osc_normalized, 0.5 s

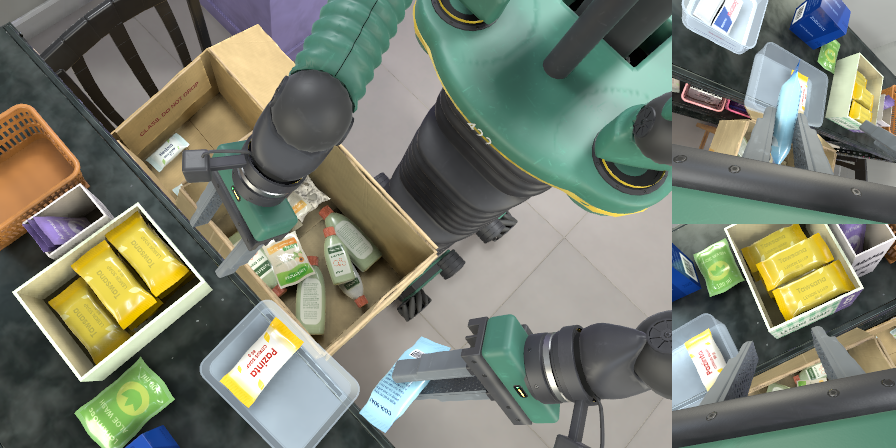R 681 -91 1189, 50 -9 -86, -19 -98 -1, 64. L 610 190 1236, 56 -38 -74, 8 -86 50, 21. Base. Camera 709 92 1816, -25 -16 -96, -75 65 9

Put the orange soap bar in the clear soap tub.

[-0.069, -0.326, 0.092, -0.001, 0.005, -0.181, -0.16, 0.515, -0.339, -0.247, -0.001, 0.003, 0.019, 1.00, 0.000, 0.000, 0.000]
